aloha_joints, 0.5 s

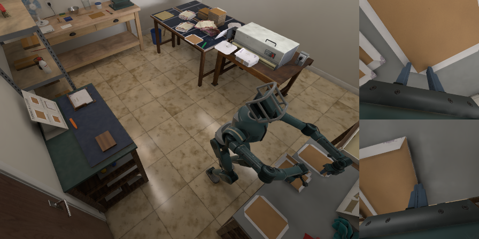R joints 103 12 -112 87 -75 72 70, 469 -14 6, 0 0 -100, 0 -100 0, 0. L joints 78 26 -67 48 70 -95 -26, 621 268 -1, 0 0 -100, 71 71 0, 40. Torso joints 305. Base. Camera 342 -923 1358, -48 37 -80, 61 79 0
[1.360, 0.453, -1.178, 0.840, 1.227, -1.665, -0.449, 0.36, 1.801, 0.213, -1.959, 1.513, -1.312, 1.253, 1.218, 0.00, 0.305, 0.000, 0.000, 0.000]

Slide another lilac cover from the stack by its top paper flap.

[1.409, 0.492, -1.239, 0.942, 1.299, -1.687, -1.178, 0.36, 1.808, 0.476, -2.003, 1.531, -1.334, 1.266, 0.976, 0.00, 0.305, 0.000, 0.000, 0.000]
